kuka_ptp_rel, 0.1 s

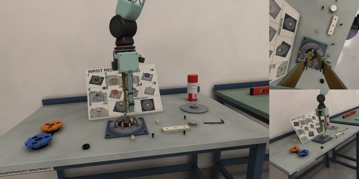R joints 44 35 114 0 30 -55, 526 -480 115, 0 0 -100, -19 98 0, 32. Torso joints 153. Base. Camera 548 222 367, -7 -97 -25, -99 9 -6

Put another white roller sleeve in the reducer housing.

PTP_REL {A1 -0.63, A2 -0.37, A3 1.36, A4 0.69, A5 -1.11, A6 -7.39}
GRIP(35.0)
